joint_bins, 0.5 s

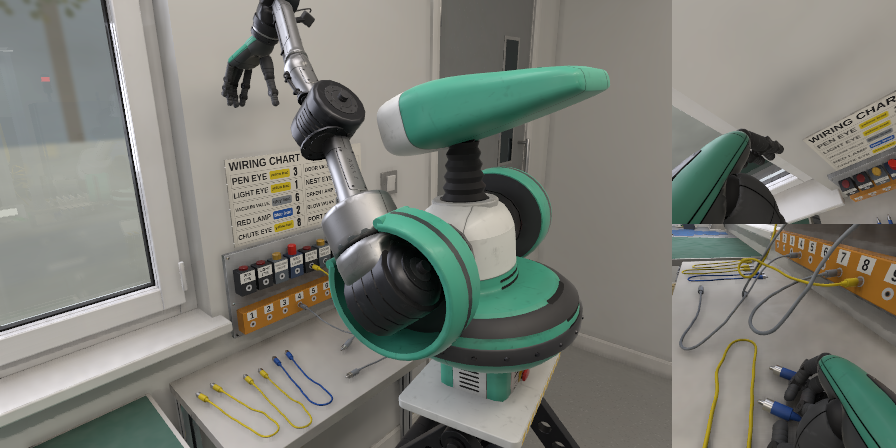R joints 70 68 -123 47 -4 72 92, 342 -486 1, -33 41 -85, 78 63 0, 12, tips 17 28 107, 18 66 108, 7 43 74, -10 40 66, -21 39 60. L joints 142 -15 -84 11 -91 100 -153, 515 -20 690, 3 0 -100, -100 0 -3, 96, tips 15 12 123, 21 -106 124, 4 -106 125, -13 -107 122, -28 -104 102. Torso joints 319. Base. Camera -227 649 666, 60 -75 -27, -79 -61 -5

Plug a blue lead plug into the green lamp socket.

125 125 129 124 130 129 127 31 128 128 128 128 128 128 128 128 128 128 128 128 128 128 128 128 128 128 128 128 128 128 255 128 128 128 128 128 128 128 128 128 128 128 128 128 128 128 128 128 128 128
